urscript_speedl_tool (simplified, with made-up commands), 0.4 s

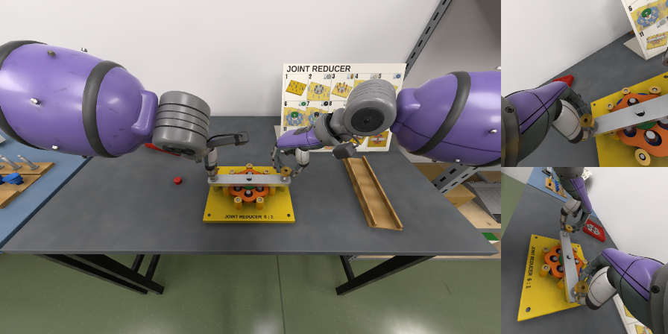R 95 317 307, -1 100 1, -81 -1 59, 21, tips 16 28 124, 24 65 125, 6 64 125, -10 43 56. L -103 318 308, 0 100 0, 24 0 -97, 22, tips 14 -27 124, 23 -65 125, 7 -64 125, -10 -43 56. Base. Head 0 45. Camera 417, 0 71 71, 100 0 0

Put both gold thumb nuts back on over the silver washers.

right: speedl(in_tool([0.001, 0.001, 0.007, 0.00, 0.00, 0.00]), a=5)
right: rq_move(237)
right: set_thumb([0.000, 0.000, 0.000])
right: set_index([0.000, 0.000, 0.000])
right: set_middle([0.000, 0.000, 0.000])
right: set_ring([0.000, 0.000, 0.000])
left: speedl(in_tool([0.001, 0.001, 0.004, 0.00, 0.00, 0.00]), a=5)
left: rq_move(236)
left: set_thumb([0.000, 0.000, 0.000])
left: set_index([0.000, 0.000, 0.000])
left: set_middle([0.000, 0.000, 0.000])
left: set_ring([0.000, 0.000, 0.000])
set_base([0.000, 0.000, 0.000])
set_head([0.00, 0.00])
